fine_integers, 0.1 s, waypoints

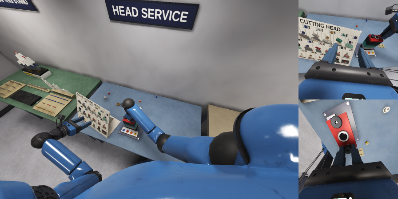R 476 25 998, 0 0 -100, 74 -67 0, 22. L 491 341 1102, 61 -55 -57, -67 -74 0, 64. Base. Camera 101 -17 1745, 58 -14 -80, -24 -97 0
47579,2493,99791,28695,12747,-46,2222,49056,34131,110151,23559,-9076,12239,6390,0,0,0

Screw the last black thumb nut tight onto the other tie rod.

47586,2439,99725,28677,12793,-54,3322,49117,34097,110097,23498,-9004,12307,6390,-38,-41,-2
